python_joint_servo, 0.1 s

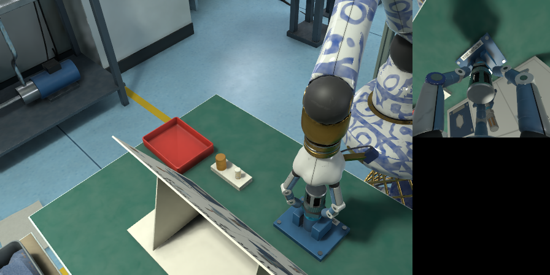R joints 5 26 37 102 -18 58 2, 473 177 952, 0 0 -100, 81 59 0, 47, tips 0 -31 146, 28 16 147, -27 16 147. Torso joints 493. Camera 823 553 1616, -26 -67 -69, -89 44 -10
arm.servo_j([0.094, 0.450, 0.638, 1.775, -0.310, 1.020, 0.029])
arm.gripper.move(0.047)
arm.move_thumb(0.000, -0.031, 0.146)
arm.move_index(0.028, 0.016, 0.147)
arm.move_middle(-0.027, 0.016, 0.147)
torso.move(0.493)

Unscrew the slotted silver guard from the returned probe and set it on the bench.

arm.servo_j([0.006, 0.423, 0.519, 1.779, -0.244, 1.005, 0.481])
arm.move_thumb(0.000, -0.032, 0.146)
